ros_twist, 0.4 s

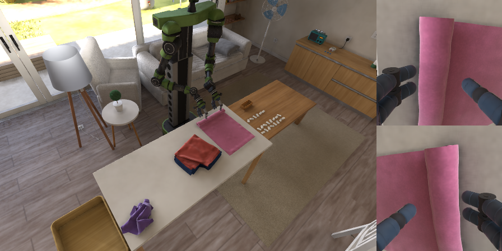R 403 -132 853, 43 -1 -90, -90 3 -43, 56, tips 0 -37 146, 12 35 146, -12 36 146. L 404 49 854, 42 0 -91, 91 0 42, 55, tips 0 37 146, 12 -36 147, -12 -35 147. Base. Camera 1259 -1083 2140, -49 45 -75, 63 78 5

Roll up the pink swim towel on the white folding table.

right_twist: {linear: {x: 0.017, y: 0.001, z: -0.054}, angular: {x: 0.00, y: 0.00, z: 0.00}}
right_gripper: {position: 0.056}
right_thumb: {thumb_x: 0.000, thumb_y: 0.000, thumb_z: 0.000}
right_index: {index_x: 0.000, index_y: 0.000, index_z: 0.000}
right_middle: {middle_x: 0.000, middle_y: 0.000, middle_z: 0.000}
left_twist: {linear: {x: 0.016, y: 0.001, z: -0.060}, angular: {x: 0.00, y: 0.00, z: 0.00}}
left_gripper: {position: 0.056}
left_thumb: {thumb_x: 0.000, thumb_y: 0.000, thumb_z: 0.000}
left_index: {index_x: 0.000, index_y: 0.000, index_z: 0.000}
left_middle: {middle_x: 0.000, middle_y: 0.000, middle_z: 0.000}
cmd_vel: {linear: {x: 0.000, y: 0.000}, angular: {z: 0.000}}
